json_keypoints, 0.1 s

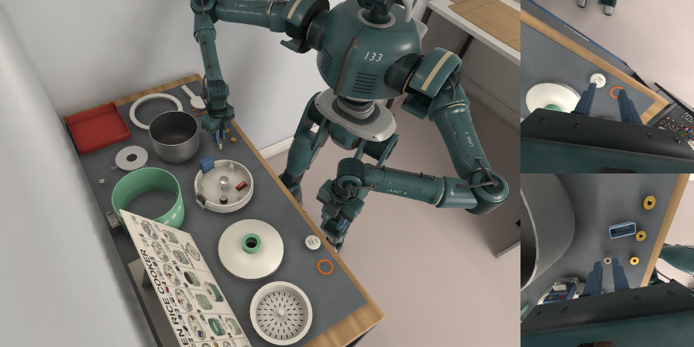R 356 -295 59, 0 0 -100, -100 0 0, 18. L 415 202 142, 0 0 -100, 0 100 0, 40. Base. Camera 982 366 1046, -49 -36 -79, -65 76 5
{"right": {"points": [355.4, -294.5, 178.9, 375.1, -294.5, 59.0, 336.7, -294.6, 58.8]}, "left": {"points": [415.2, 202.4, 262.1, 415.4, 232.6, 142.1, 415.5, 172.2, 142.1]}, "base": [0.0, 0.0, 0.000]}

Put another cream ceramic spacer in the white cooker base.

{"right": {"points": [355.3, -294.5, 172.9, 380.1, -294.5, 53.0, 331.7, -294.5, 52.8]}, "left": {"points": [415.0, 202.3, 262.6, 415.5, 232.5, 142.6, 415.6, 172.1, 142.6]}}
